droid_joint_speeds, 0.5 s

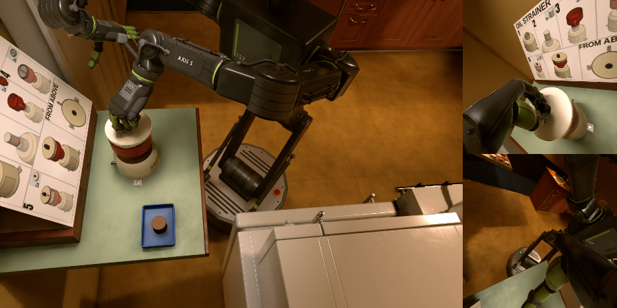R joints 130 48 -127 93 -42 115 39, 365 -306 230, -1 0 -100, -100 -2 1, 96, tips 15 -32 110, 21 125 111, 4 126 112, -12 126 109, -30 121 87. L joints 115 0 -101 91 75 -80 95, 486 -102 207, 5 -1 -100, -100 -3 -5, 13, tips 15 -31 124, 25 -62 126, 6 -56 125, -10 -43 56, -22 -42 51. Torso joints 472. Base. Camera 716 389 879, -44 -30 -85, -66 74 8

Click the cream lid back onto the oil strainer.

[0.00, 0.00, 0.00, 0.00, 0.00, 0.00, 0.00, 0.00, 0.000, 0.000, 0.000, 0.000, 0.000, 0.000, 0.000, 0.000, 0.000, 0.000, 0.000, 0.000, 0.000, 0.000, 0.000, -0.02, 0.01, -0.03, 0.06, -0.09, 0.03, 0.09, 1.00, 0.000, 0.000, 0.000, 0.000, 0.000, 0.000, 0.000, 0.000, 0.000, 0.000, 0.000, 0.000, 0.000, 0.000, 0.000, 0.000, 0.000, 0.000, 0.000]
